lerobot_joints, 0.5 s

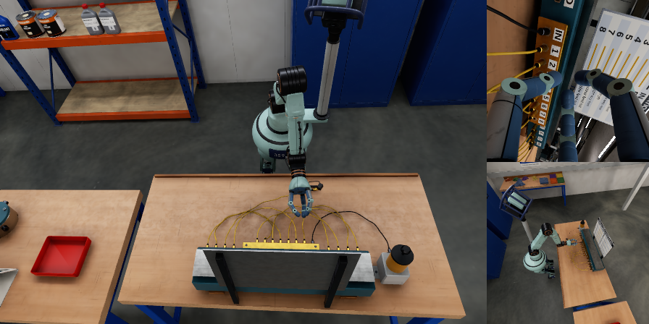R joints -10 25 138 7 -66 14, 539 72 139, 96 6 -26, 27 -27 92, 19, tips 0 -17 147, 16 9 147, -15 8 147. Torso joints 280. Base. Camera 1204 -18 1310, -62 -11 -78, -6 99 -10
{"j1.pos": -9.8, "j2.pos": 25.2, "j3.pos": 138.1, "j4.pos": 6.8, "j5.pos": -65.9, "j6.pos": 14.2, "grip.pos": 14, "thumb_x.pos": 0.0, "thumb_y.pos": -17.3, "thumb_z.pos": 146.7, "index_x.pos": 15.6, "index_y.pos": 9.0, "index_z.pos": 146.9, "middle_x.pos": -15.3, "middle_y.pos": 8.4, "middle_z.pos": 146.8, "t1.pos": 280.0, "forward.pos": 0.0, "left.pos": 0.0, "turn_left.pos": 0.0}

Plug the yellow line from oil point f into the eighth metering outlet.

{"j1.pos": 0.1, "j2.pos": 14.6, "j3.pos": 142.0, "j4.pos": -26.9, "j5.pos": -51.6, "j6.pos": 38.4, "grip.pos": 15, "thumb_x.pos": 0.0, "thumb_y.pos": -17.6, "thumb_z.pos": 146.9, "index_x.pos": 15.2, "index_y.pos": 8.9, "index_z.pos": 146.7, "middle_x.pos": -16.3, "middle_y.pos": 9.3, "middle_z.pos": 146.8, "t1.pos": 280.0, "forward.pos": 0.0, "left.pos": 0.0, "turn_left.pos": 0.0}
